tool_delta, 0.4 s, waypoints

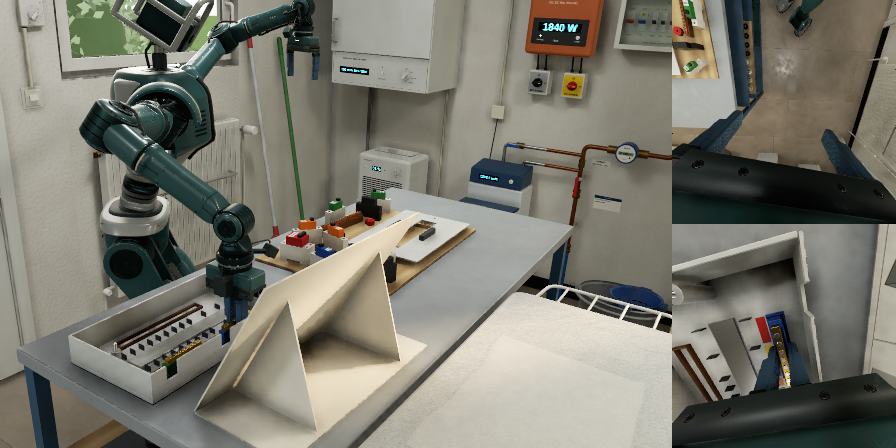R -172 597 1070, 0 100 0, 84 0 -54, 13. L -102 232 2094, 0 100 0, -70 0 72, 110. Base. Camera 624, 1 34 94, 100 -4 0

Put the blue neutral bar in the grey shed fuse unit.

R500500499500500500494 L500499500 B500500500
